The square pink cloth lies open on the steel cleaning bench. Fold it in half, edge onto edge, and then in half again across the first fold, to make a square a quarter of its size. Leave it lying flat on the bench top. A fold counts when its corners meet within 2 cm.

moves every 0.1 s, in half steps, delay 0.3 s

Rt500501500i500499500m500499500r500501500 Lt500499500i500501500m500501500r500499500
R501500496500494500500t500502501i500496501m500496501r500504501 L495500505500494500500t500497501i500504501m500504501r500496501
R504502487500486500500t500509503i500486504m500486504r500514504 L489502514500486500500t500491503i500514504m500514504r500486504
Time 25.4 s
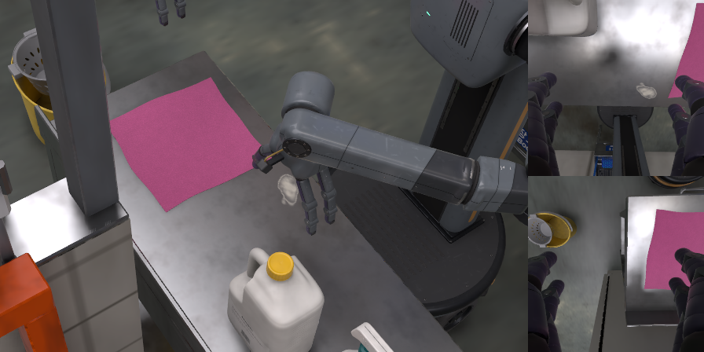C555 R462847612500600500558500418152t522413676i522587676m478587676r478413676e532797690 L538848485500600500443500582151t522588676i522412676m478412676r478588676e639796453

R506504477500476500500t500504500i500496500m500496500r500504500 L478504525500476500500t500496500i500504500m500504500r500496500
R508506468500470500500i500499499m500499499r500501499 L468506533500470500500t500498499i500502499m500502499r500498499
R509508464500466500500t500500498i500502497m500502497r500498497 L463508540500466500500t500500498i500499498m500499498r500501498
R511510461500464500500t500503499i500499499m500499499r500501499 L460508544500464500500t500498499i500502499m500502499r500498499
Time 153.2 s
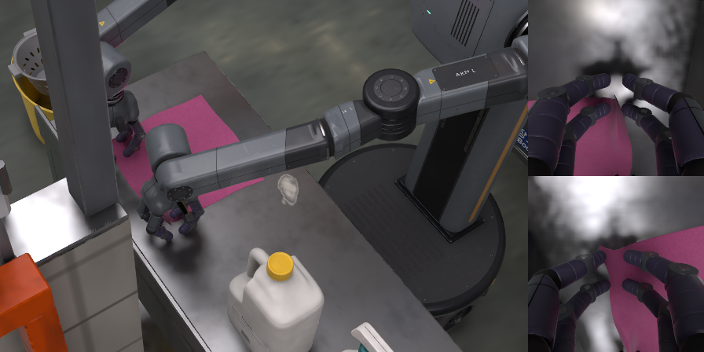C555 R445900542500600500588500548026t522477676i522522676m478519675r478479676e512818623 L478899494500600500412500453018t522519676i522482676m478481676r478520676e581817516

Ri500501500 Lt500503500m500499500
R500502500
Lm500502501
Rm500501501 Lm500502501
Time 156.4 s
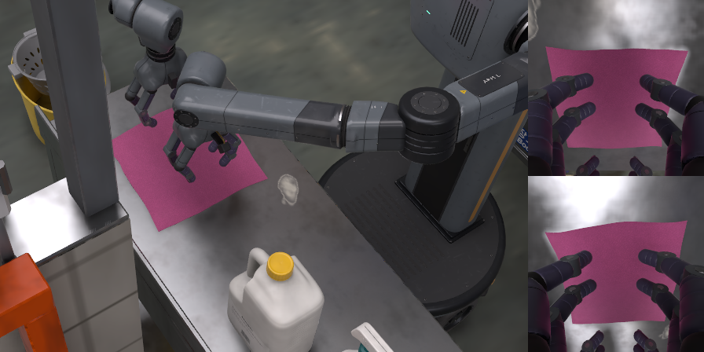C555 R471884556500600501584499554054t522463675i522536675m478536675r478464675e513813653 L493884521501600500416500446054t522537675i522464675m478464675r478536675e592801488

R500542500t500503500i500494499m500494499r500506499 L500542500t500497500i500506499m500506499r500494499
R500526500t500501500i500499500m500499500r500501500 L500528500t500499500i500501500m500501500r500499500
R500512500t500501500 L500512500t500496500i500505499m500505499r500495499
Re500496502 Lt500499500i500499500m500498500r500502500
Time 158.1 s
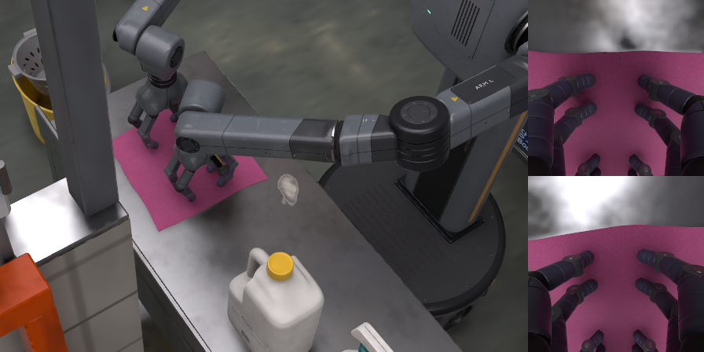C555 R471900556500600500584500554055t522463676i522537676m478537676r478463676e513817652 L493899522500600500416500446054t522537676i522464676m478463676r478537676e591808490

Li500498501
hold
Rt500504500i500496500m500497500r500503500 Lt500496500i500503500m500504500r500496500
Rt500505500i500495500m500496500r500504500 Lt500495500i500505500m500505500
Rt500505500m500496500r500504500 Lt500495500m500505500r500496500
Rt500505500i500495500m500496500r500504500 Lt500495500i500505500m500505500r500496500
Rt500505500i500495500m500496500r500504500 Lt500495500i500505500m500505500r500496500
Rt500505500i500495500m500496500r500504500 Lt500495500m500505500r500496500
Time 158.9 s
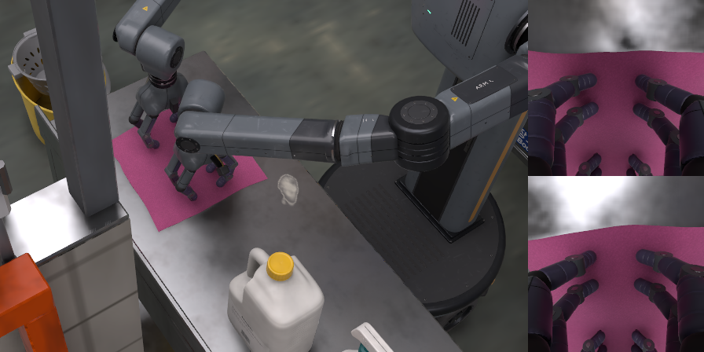C555 R472900556500600500584500554048t522467676i522534676m478534676r478466676e513817651 L494899522500600500416501446046t522532676i522467676m478467676r478534676e591808490

Rt500505500i500495500m500496500r500504500 Lt500495500i500504500m500505500r500496500
Rt500505500i500495500m500496500r500504500 Lt500495500i500504500m500504500r500496500
Rt500505500i500495500m500496500r500504500 Lt500495500i500504500m500504500r500496500
Rt500505500i500495500m500496500r500504500 Lt500495500i500504500m500504500r500496500
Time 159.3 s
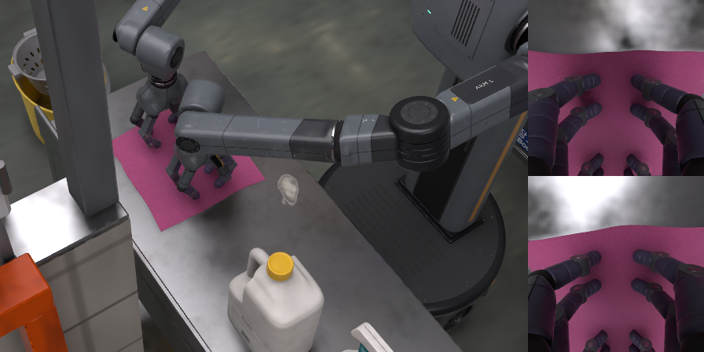C555 R471900556500600500584500554038t522473676i522530676m478530675r478470676e513817651 L493899522500600500416500446035t522526676i522471676m478472676r478529676e591808490

Rt500505500i500496500m500496500r500504500 Lt500495500i500504500r500496500
Rt500505500i500496501m500496501r500504501 Lt500495500m500504500r500496500
R500508502t500505500i500496501m500496501r500504501 Lt500496501i500503501m500503501r500496501
Rt500505500i500495500m500496500r500504500 Lt500496500i500503501m500503501r500496500
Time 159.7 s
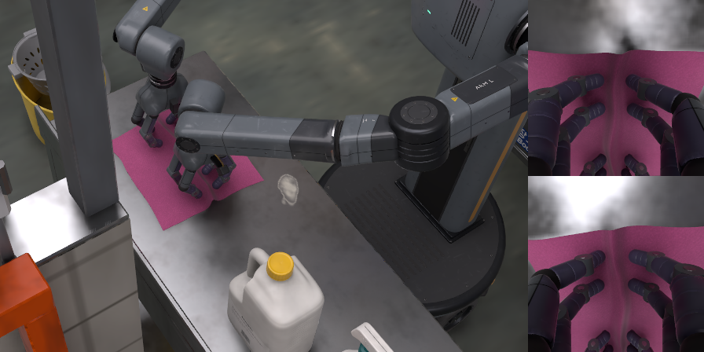C555 R471900556500600500584500554027t522479676i522525676m478525675r478475675e513817651 L493899522500600500416500446024t522519676i522476675m478477675r478524675e591808490

Rt500505500i500494500m500495500r500506500 L500506498t500495500i500504501m500504501r500495500
R498508500t500505500i500494500m500495500r500506500 Lt500494500i500504500m500505500r500495500
Rt500505500i500495500m500496500r500505500 Lt500495500i500505500m500505500r500495500
Rt500505500i500495500m500495500r500505500 Lt500495500i500504500m500505500r500495500
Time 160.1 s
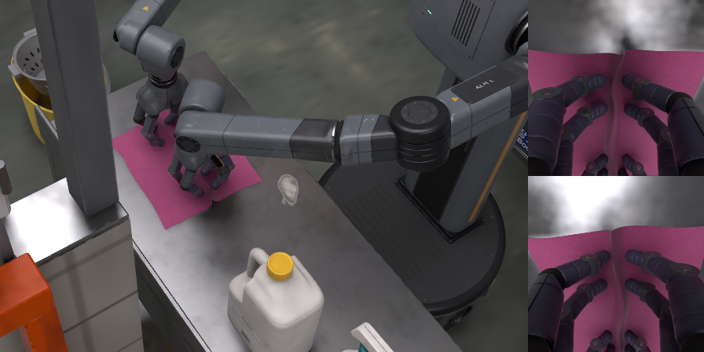C555 R472900556500600500584500554016t522485676i522520676m478520676r478479676e513817652 L494899522500600500416500446014t522514676i522480676m478481676r478520676e591808490

Rt500505500i500495500m500496500r500505500 Lt500495500i500504500m500504500r500495500
Rt500505500i500495500m500496500r500505500 Lt500495500i500504501m500504501r500495500
R500510502t500505500i500495500m500496500r500505500 Lt500495500i500504501m500504501r500495500
Rt500506499i500494500m500495500r500505500 Lt500495499i500505500m500505500r500495500
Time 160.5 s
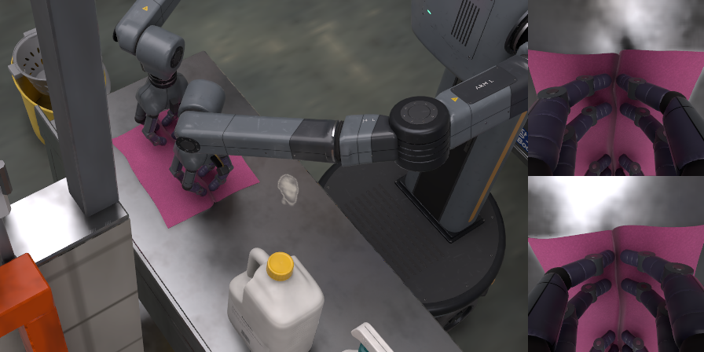C555 R471900556500600500584500554004t522491676i522514676m478514676r478485676e513817652 L493899522500600500416500446002t522507676i522486675m478487675r478514676e591808490

R500510502t500504499i500493499m500495500r500505500 Lt500498499i500500499m500506500r500495500
Rt500502499i500498499m500495500r500506500 Li500500499m500506499r500494499
R500510500m500494499r500507499 L500508498m500502499r500496499
Rt500504498i500496498m500498499r500503498 L500506498t500489495i500515494m500515493r500485493
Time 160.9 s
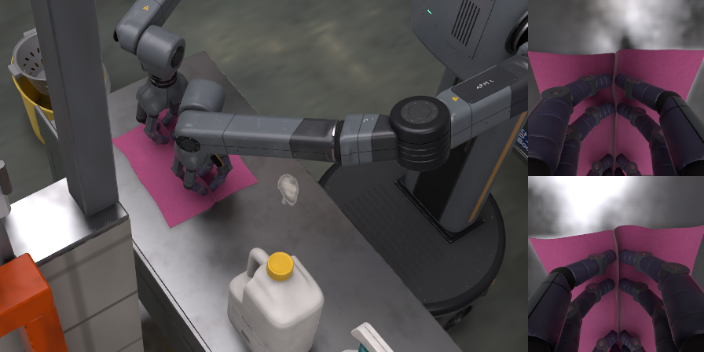C555 R471899556499600500584500554002t522492678i522513677m478511676r478489677e513817652 L493899522500600500416500446001t522507677i522486677m478490677r478510677e591808490

Rt500513494i500482493m500485493r500515492 Lt500480490i500528487m500528485r500473485
Rt500522489i500470485m500472485r500528484 L500506500t500473484i500537479m500537477r500464477
Rt500528484i500461477m500463478r500537477 Li500537480r500464478
R498508500 Lm500537478
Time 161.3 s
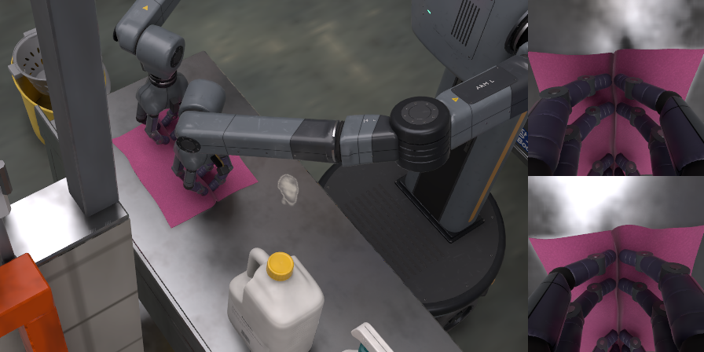C555 R471899556500600500584500554001t522493677i522513677m478511676r478491677e513817652 L493899522500600500416500446000t522505676i522486676m478490677r478509676e591808489

Lt500474485
hold
R500508502
R500504502 L500502498
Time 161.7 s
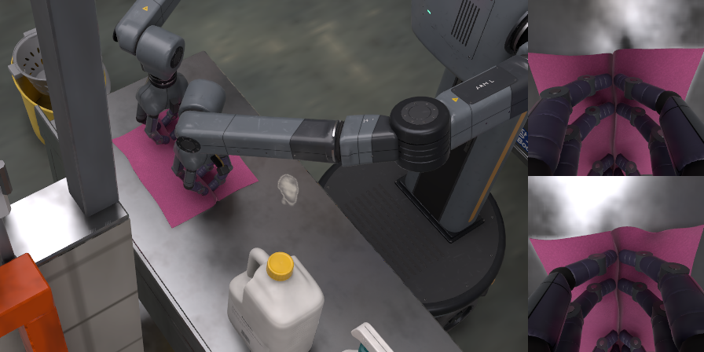C555 R471899556500600501584500554000t522493677i522513676m478510676r478491676e513817651 L493899522500600500416500446000t522505676i522486676m478490676r478509676e591808489

R498484500 L498482498
R496460499498500498500i500462478 L495458497500498498500
R496438499 L495438497
R495430497 L497430496
R493426495 L493428495
R491430494 L490430492500500500500
